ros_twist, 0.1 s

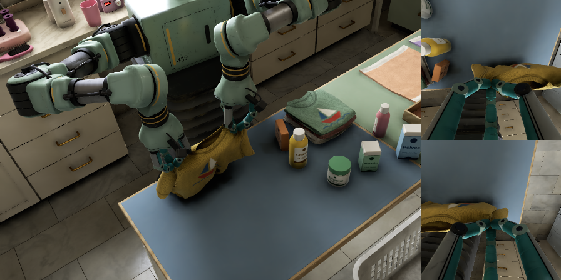R 489 -234 1013, -4 5 -100, -37 -93 -4, 2, tips 0 -9 145, 6 5 145, -8 5 145. L 468 -54 1020, 1 -10 -99, 62 -78 9, 1, tips 0 9 145, 8 -4 144, -7 -4 145. Base. Camera 1143 -354 1704, -68 23 -70, 43 89 -12

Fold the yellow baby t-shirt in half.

right_twist: {linear: {x: 0.074, y: 0.011, z: -0.059}, angular: {x: 0.00, y: 0.00, z: 0.00}}
right_gripper: {position: 0.014}
right_thumb: {thumb_x: 0.000, thumb_y: 0.000, thumb_z: 0.000}
right_index: {index_x: 0.000, index_y: 0.000, index_z: 0.000}
right_middle: {middle_x: 0.000, middle_y: 0.000, middle_z: 0.000}
left_twist: {linear: {x: 0.074, y: 0.008, z: -0.063}, angular: {x: -0.07, y: -0.01, z: -0.01}}
left_gripper: {position: 0.012}
left_thumb: {thumb_x: 0.000, thumb_y: 0.000, thumb_z: 0.000}
left_index: {index_x: 0.000, index_y: 0.000, index_z: 0.000}
left_middle: {middle_x: 0.000, middle_y: 0.000, middle_z: 0.000}
cmd_vel: {linear: {x: 0.000, y: 0.000}, angular: {z: 0.00}}
